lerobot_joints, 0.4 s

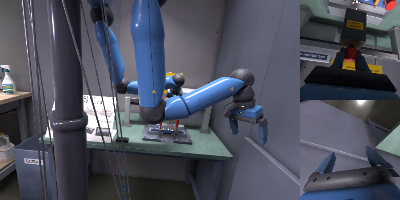R joints 29 0 119 0 -99 -23, 441 -413 281, 31 -17 -94, 12 98 -14, 94. L joints -31 12 94 -46 -97 75, 538 128 274, 42 58 -70, -81 59 1, 34. Torso joints 844. Base. Camera -191 -634 528, 56 79 -25, 82 -56 8
{"right_j1.pos": 28.7, "right_j2.pos": 0.2, "right_j3.pos": 119.2, "right_j4.pos": 0.1, "right_j5.pos": -98.6, "right_j6.pos": -23.0, "right_grip.pos": 100, "left_j1.pos": -30.6, "left_j2.pos": 11.7, "left_j3.pos": 93.9, "left_j4.pos": -45.6, "left_j5.pos": -97.3, "left_j6.pos": 74.6, "left_grip.pos": 37, "t1.pos": 844.4, "forward.pos": 0.0, "left.pos": 0.0, "turn_left.pos": 0.0}

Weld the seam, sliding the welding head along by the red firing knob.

{"right_j1.pos": 28.6, "right_j2.pos": 0.3, "right_j3.pos": 118.9, "right_j4.pos": 0.0, "right_j5.pos": -98.6, "right_j6.pos": -23.0, "right_grip.pos": 100, "left_j1.pos": -30.7, "left_j2.pos": 13.6, "left_j3.pos": 90.8, "left_j4.pos": -44.8, "left_j5.pos": -96.0, "left_j6.pos": 75.4, "left_grip.pos": 26, "t1.pos": 844.1, "forward.pos": 0.1, "left.pos": 0.0, "turn_left.pos": 0.0}
